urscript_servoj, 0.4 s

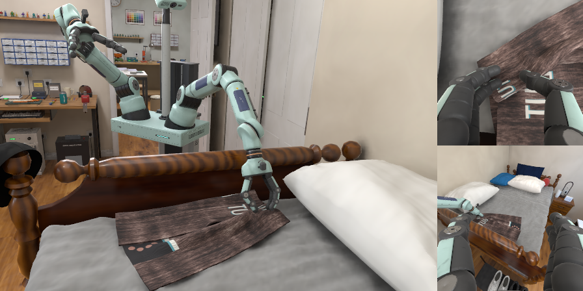R joints -10 52 55 51 -37 54 44, 710 242 1450, 30 87 -39, 94 -33 0, 152, tips 0 -92 177, 15 91 178, -15 91 178. L joints 49 45 -2 64 -29 34 87, 563 863 936, 29 37 -88, 71 -70 -6, 36, tips 0 30 176, 15 -28 178, -15 -29 178. Torso joints 578. Camera 1598 1186 1526, -85 -42 -32, -46 89 5
servoj([-0.1687, 0.9030, 0.9653, 0.8975, -0.6517, 0.9411, 0.7680]) # right
rq_move(0) # right
set_thumb([0.000, -0.092, 0.177]) # right
set_index([0.015, 0.091, 0.178]) # right
set_middle([-0.015, 0.091, 0.178]) # right
servoj([0.8546, 0.7835, -0.0373, 1.1110, -0.5063, 0.5888, 1.5139]) # left
rq_move(195) # left
set_thumb([0.000, 0.030, 0.176]) # left
set_index([0.015, -0.028, 0.178]) # left
set_middle([-0.015, -0.029, 0.178]) # left
set_torso([0.578])

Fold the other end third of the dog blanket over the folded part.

servoj([-0.1675, 0.9022, 0.9658, 0.8993, -0.6512, 0.9402, 0.7683]) # right
set_index([0.015, 0.090, 0.178]) # right
servoj([0.8511, 0.7698, -0.0375, 1.1112, -0.5062, 0.6044, 1.5054]) # left
rq_move(184) # left
set_thumb([0.000, 0.033, 0.176]) # left
set_index([0.015, -0.032, 0.178]) # left
set_middle([-0.015, -0.031, 0.178]) # left
